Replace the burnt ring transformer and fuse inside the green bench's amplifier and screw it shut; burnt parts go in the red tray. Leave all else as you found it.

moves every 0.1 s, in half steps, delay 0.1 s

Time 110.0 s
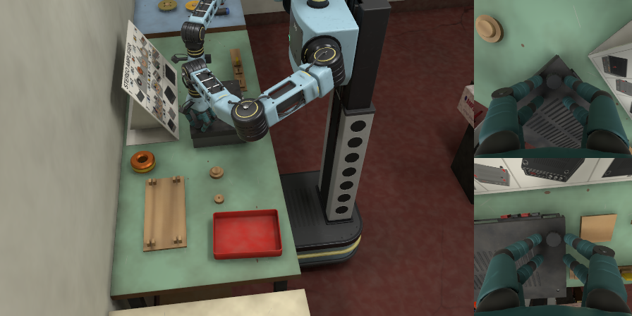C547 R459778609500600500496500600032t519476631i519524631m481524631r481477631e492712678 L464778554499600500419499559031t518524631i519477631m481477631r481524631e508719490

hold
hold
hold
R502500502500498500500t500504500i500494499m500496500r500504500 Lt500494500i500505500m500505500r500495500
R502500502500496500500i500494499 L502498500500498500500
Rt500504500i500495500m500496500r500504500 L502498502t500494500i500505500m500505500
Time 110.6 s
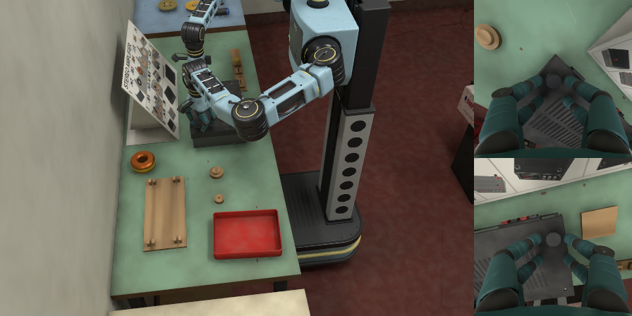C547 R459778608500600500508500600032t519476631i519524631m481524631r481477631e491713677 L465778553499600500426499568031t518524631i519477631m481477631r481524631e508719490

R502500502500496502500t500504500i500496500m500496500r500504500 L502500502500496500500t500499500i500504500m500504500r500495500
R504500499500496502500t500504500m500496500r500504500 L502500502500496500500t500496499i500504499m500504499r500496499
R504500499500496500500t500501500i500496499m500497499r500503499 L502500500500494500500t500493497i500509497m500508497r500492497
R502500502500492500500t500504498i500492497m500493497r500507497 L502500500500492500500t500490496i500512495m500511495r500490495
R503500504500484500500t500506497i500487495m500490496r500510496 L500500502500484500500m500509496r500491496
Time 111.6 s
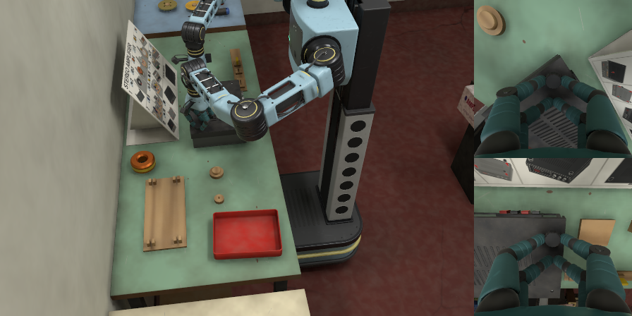C547 R459778610500600500481500598019t519482630i519517630m481507627r481493627e492713678 L464778554499600500411499545019t518518631i519483631m481493627r481507627e508720491

R487498517500348500500e501486504 L479500498500352500500
R482498514500344500500 L478500494500348500500t501491497i500511496m500500499r500500501
R480498510500344500500 L480500490500348500500t501492497m500499500e499510506
R476498505500344500500 L483498485498346500500r500501500e501508504
R476498501500344500500 L486498480498346500500i500510496e502504500
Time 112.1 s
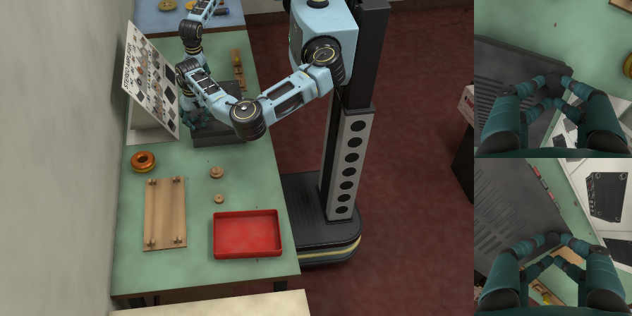C547 R457778612500600500407500537019t519482630i519517631m481507627r481493627e493711680 L459778554500600499413500451019t519518631i519483631m481493627r481508628e507722493

R478498494500344500500 L491498477498346500500
R480498490500344502500 L495498475500346500500t500491497i500513495m500502499r500498499
R483498485500342502500 L501498475500346500500
R484498483500342500500e487496476 L505498474500346500500
R489498478500342500500e487496474 L511498475500346500500
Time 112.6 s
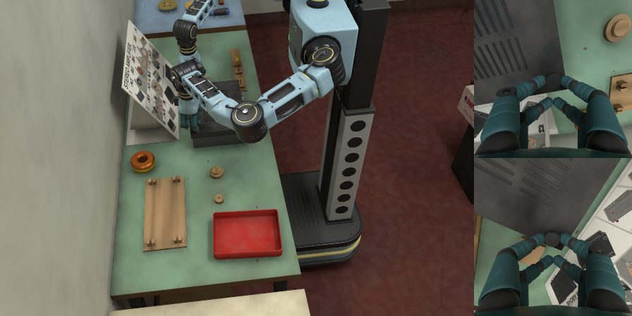C547 R453778612500600500417500445019t519482631i519517631m481507627r481493627e491710677 L457778550501600499489499401019t519517631i519482631m481493627r481508628e508724492

R493498477500344500500e487494474 L516498478500346500500
R499498476500344500500e489496478 L519498482498348500500
R503498477500344500500t500509497i500488496m500497499r500503499e489496478 L522498485500348500500
R510498478500344502500 L524500489500346500500
R514498479500344502500 L525500495500346500500
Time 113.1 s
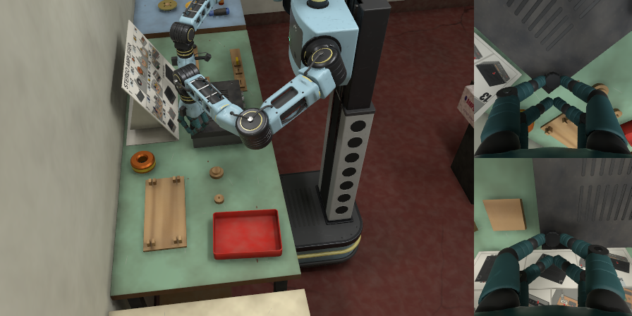C547 R452778608500600500519500402017t519483630i519516631m481507627r481493627e489709673 L460778545501600500586499449017t519516630i519483631m481493627r481507627e511727489

R521500481500344500500t500508498i500487495 L527500501500346500500
R523500485500344500500t500505499i500490497m500500501r500500501e497498495 L526500505500346500500t500494499r500499500e510520500
R526500489500344500500t500503499i500492497m500502501r500498501e500496498 L525500511500346500500i500509497m500500501e507520503
R527498494500344500500t500502499i500495498m500504502r500496502e500494502 L524498516500346500500t500495499i501508497m500499501r500501500
R527498501500344500500t500502500i500496499m500505502r500495502e504496509 L520500518500346498500t500496499i501506498m500497502r500503501
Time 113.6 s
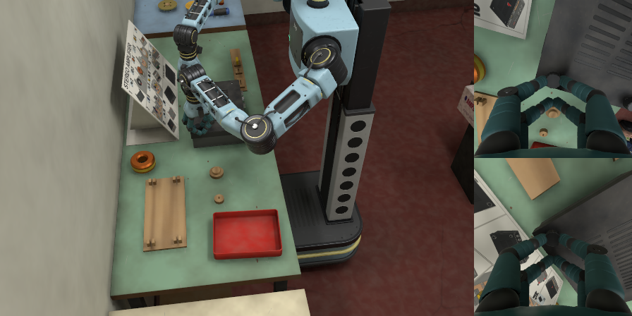C547 R454778605500600500595500470014t519485630i519515631m481507628r481494628e488709671 L465778545500600501587499550013t519515631i519486630m481494627r481507627e514732488

R526500507500344500500t500502500i500497499m500505502r500495502e504496509 L515500522500346500500t500497500i501505499m500496502r500504502
R523500512500344500500e508496517 L509500523500346500500t500498499i501504499m500495502r500505502
R521500514500350500500e508494517 L504500522500354500500t500498499i501504499m500495502r500505502
R515500511500390500500i500496499m500502500r500498500e504496509 L501500516500394500500i501503499r500504501
Rt500502499e504498507 L500498510500438500500i501503499m500497501r500503501
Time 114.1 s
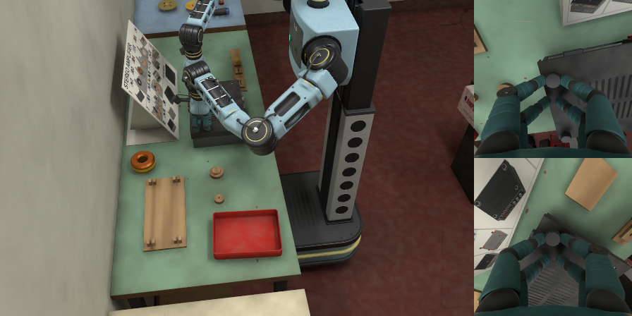C547 R458778606500600500573500568018t519483631i519517631m481512630r481488630e489708674 L467778550499600501500499600018t519517631i519483631m481489629r481512629e514737491

R505498503m500501500r500499500 Lt500494498i501507497m500502499r500498499
Rt500505499i501492498m500498500r500502500 Lt500492498i501511496m500506498r500494498
Rt500508498i501487496m500493498r500507498 L502498500t500491497i501514495m500508497r500492497
Rt500510497i501485495m500490497r500510497 Lt500490497i501514495m500507497r500493497
R502498500500500500500t500509497i501486495m500494497r500507497 Lt500491498i501513496m500503499r500497499
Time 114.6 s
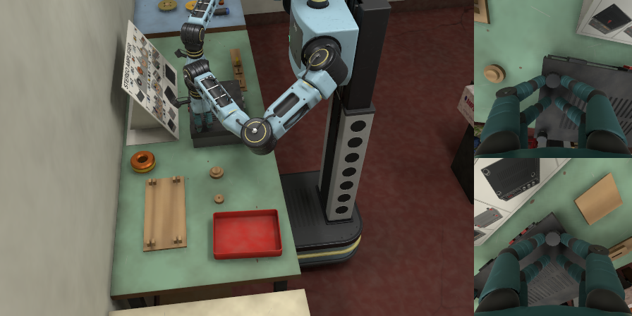C547 R459778607500600500552500586019t519482631i519518632m481511629r481489629e490708675 L467778551499600501474499596019t519517631i519483631m481491629r481509628e514738493

Rt500507498i501489497m500499500r500501500 Lt500493498i501510497m500499500r500501500
Rt500505498i501492497m500503501r500497501 Lt500494498i501509497m500497501r500503501
Rt500504499i501493498m500504502r500496502 Lt500495499i501507498m500496502r500504502
Rt500503499i501494498m500505502r500495502 Lt500497499i501505499m500497501r500503501
R502496500i500495498r500495501 Lt500499499i500502499m500499500r500501500
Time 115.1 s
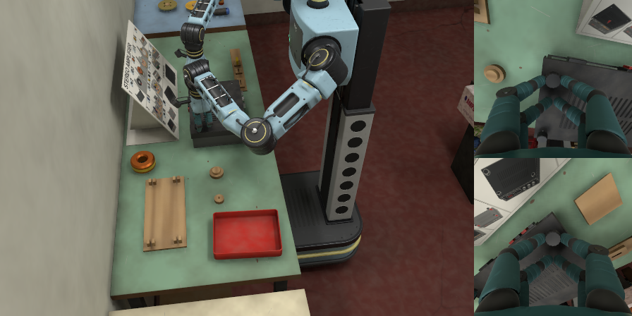C547 R459778607500600500552500586019t519483631i519518632m481508629r481492629e490708675 L467778551499600501474499596019t519517631i519482631m481492628r481509628e514738493

Ri500496499m500503501r500497501 L502500500t500502500i500498500
R502494500 Lt500503500i500496500m500498499r500502499
R502492500r500499500 L504496499500502500500t500505500i500494500m500495500r500504500
R502488502 L508462488500514500500t500506500i500493500m500490502r500509502
R502484502 L511428473500532500500t500504500i500497500m500490502r500509502e495458475
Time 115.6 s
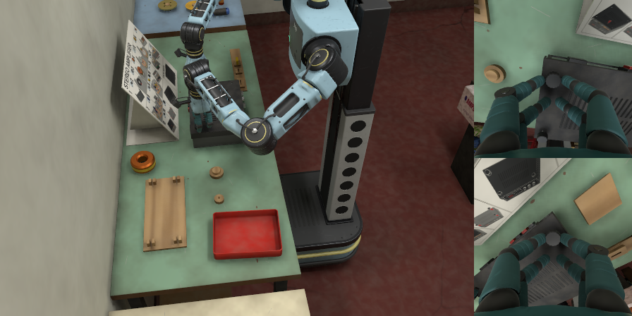C547 R459777607500600500552500586018t519483631i519517632m481513630r481487630e490707675 L467778551499600501474499596023t519520631i519480631m481489628r481511628e514738493

R502480502i500497499m500501500 L515424452500568500500t500501500m500491502r500508502e502430449
R504474499i500498499 L519442433500604500500r500506501e515422434
R502464502t500501500 L518466419500628498500r500504501e530432429
R502456510500502500500 L517478411500640498500e542452434
R497456544500518500500t500502500i500496499m500499500 L512486410500644498500e547466441
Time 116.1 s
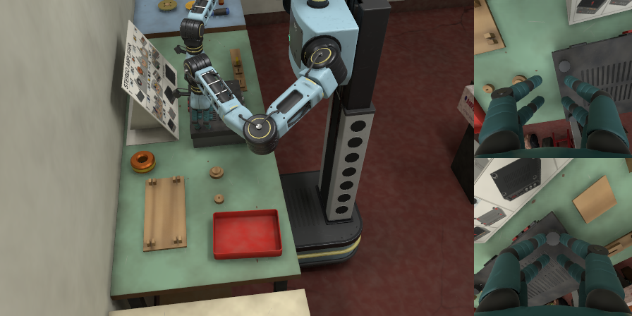C547 R459773607500600500552500586017t519483631i519517631m481514630r481487630e490705676 L469767542499600501521499598031t519524631i519476631m481478631r481522630e516727483

R490462584500536500500i500495499r500501500 L508490411500644500500m500499500e548470447
R484476624500556498500 L505490415500644500500
R481488647500566498500i500495499r500500501 L504488422500644500500
R479496659502572498500m500501500r500499500 L503486426498646500500
R477496666502574500500 L502484428498646500500
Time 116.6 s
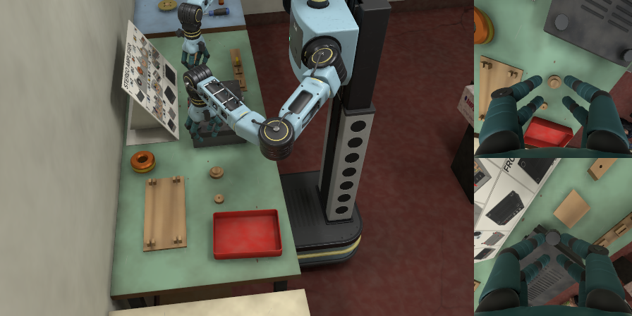C547 R457767620500600499568501574020t519482632i519518632m481513630r481487630e498703687 L471765526500600502589499546031t519524631i519476631m481477631r481523631e526721472

R475496670502576500500i500495498r500499500 L501486433498646500500
R476496672502576500500 L501486436500646500500
R476502672502578500500e569502547 L505488442500646500500
R477514670502578500500i500496499e557502537 L507488445500644500500
R479544657502574500500e542508526 L512488449498644500500
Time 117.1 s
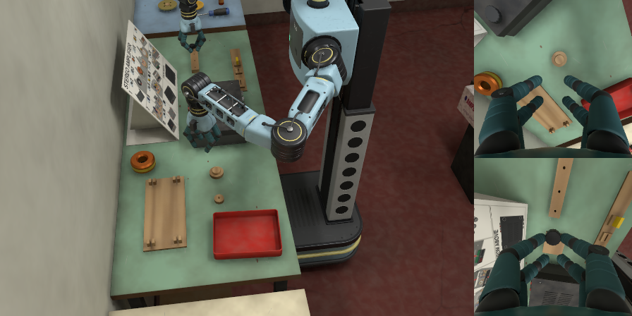C547 R452766653500600499595500532020t519482632i519518632m481514630r481486630e513705702 L471762512501600501587500450031t519524631i519476631m481477631r481523631e533718467

R481578637502564500500t500503499e525516513 L515488454498638500500
R486602601502544500500m500501500 L514492467498602500500
R489606566
R495594534 L504498491
R498572513 L504498497500508498500
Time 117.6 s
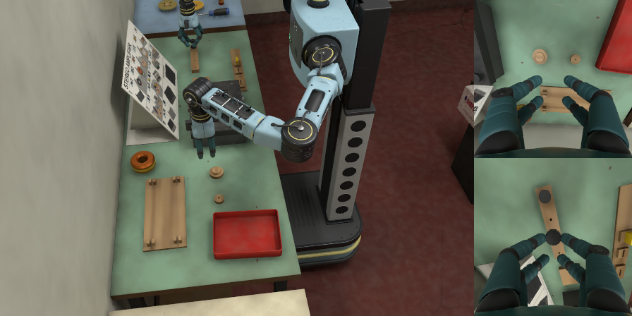C547 R448780681501600499599499488020t519482632i519519632m481514630r481486630e518708705 L472760502500600499514499401031t519524631i519476631m481477631r481523631e538715464

R501546504
hold
L502500500
hold
hold
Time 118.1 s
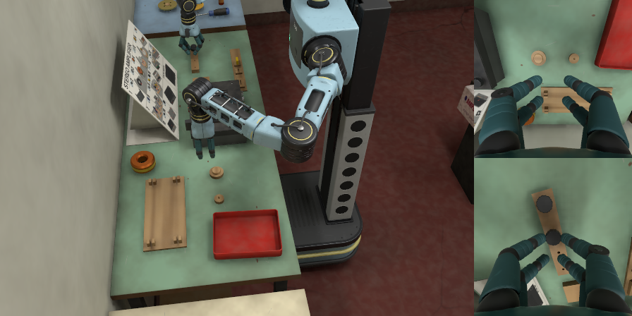C547 R447790683501600499599499486020t519482632i519519632m481515630r481486630e517710704 L472760502501600499510499401031t519524631i519476631m481477631r481523631e538715464

R502500498
R502502498
R501506496
R501510496
R501514496
R502514498
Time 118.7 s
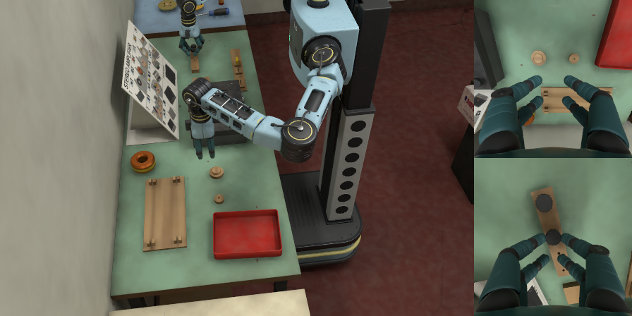C547 R447791682500600500599499487020t519483632i519519632m481515630r481486630e516710703 L472760502501600499510499401031t519524631i519476631m481477631r481523631e538715464

R502498500i500495499m500499500
Rr500501500
Ri500495499
hold
hold
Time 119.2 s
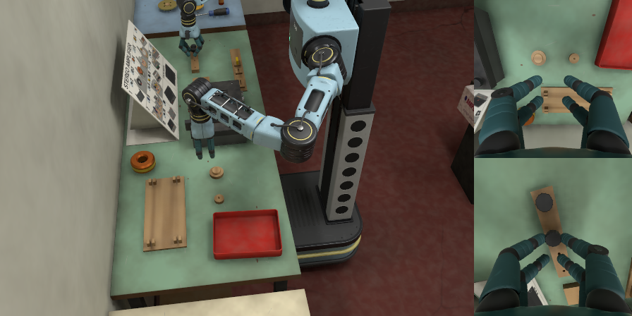C547 R447791682500600500599500487019t519483631i519518632m481514630r481487630e516711703 L472760502501600499510499401031t519524631i519476631m481477631r481523631e538715464

hold
Rr500499500
hold
R500500498
R502502498i500495498
hold
R505502497m500501500
Ri500496499
R506502501
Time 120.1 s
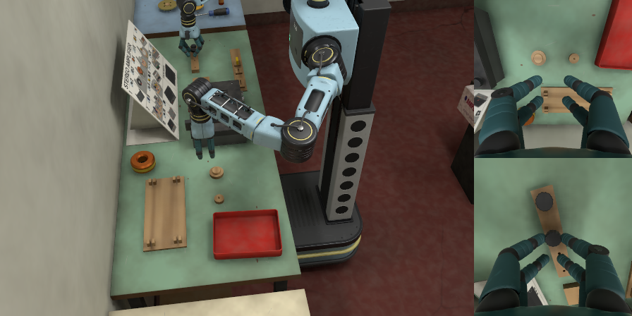C547 R447791682500600500599500487020t519482631i519518632m481514630r481486630e516711703 L472760502501600499510499401031t519524631i519476631m481477631r481523631e538715464

Ri500495499m500499500
R505502503i500494498r500501500
R503502504
R501502504
Ri500495499
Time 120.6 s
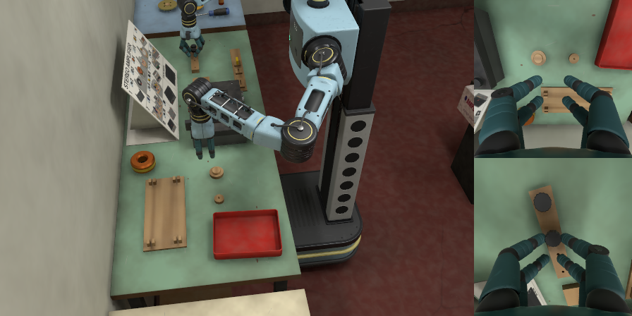C547 R448792682500600500599500487020t519482632i519518632m481514630r481487630e516711704 L472760502501600499510499401031t519524631i519476631m481477631r481523631e538715464

R498502502m500501500r500499500
R498500500i500496499
R498500498
R497500496
Ri500494499m500499500r500501500
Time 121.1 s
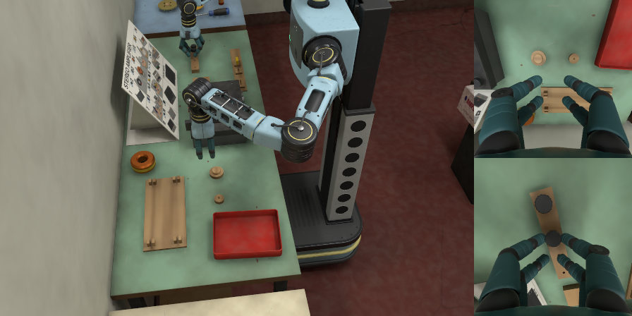C547 R447792682501600500599499486020t519482631i519519632m481514630r481486630e516711703 L472760502501600499510499401031t519524631i519476631m481477631r481523631e538715464

R499502496t500503499i500494498
R504502497
R506500499
Ri500495499
R504500501
